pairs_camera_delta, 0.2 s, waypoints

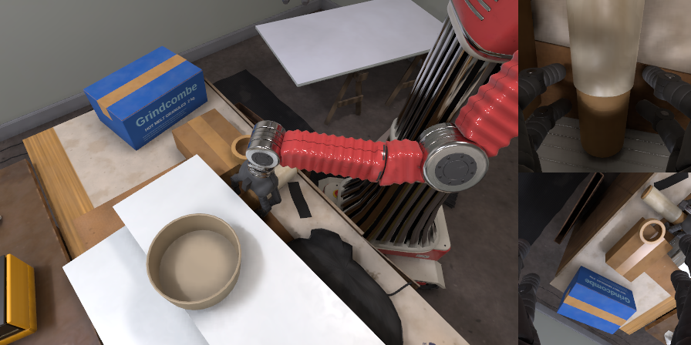R 80 -392 655, 0 59 81, -14 80 -58, 126, tips 18 -74 147, 18 74 147, -18 74 147, -18 -74 147. L -14 64 843, -12 51 85, 70 65 -29, 67, tips 18 41 146, 18 -42 146, -18 -40 147, -18 40 146. Camera 761, 0 -59 -81

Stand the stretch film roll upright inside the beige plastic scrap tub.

R: position x=+0 y=+0 z=+0 | L: position x=+0 y=+0 z=+0 grip=-2 thumb thumb_x=+0 thumb_y=+0 thumb_z=+0 index index_x=+0 index_y=+2 index_z=+0 middle middle_x=+0 middle_y=+0 middle_z=+0 ring ring_x=+0 ring_y=+0 ring_z=+0
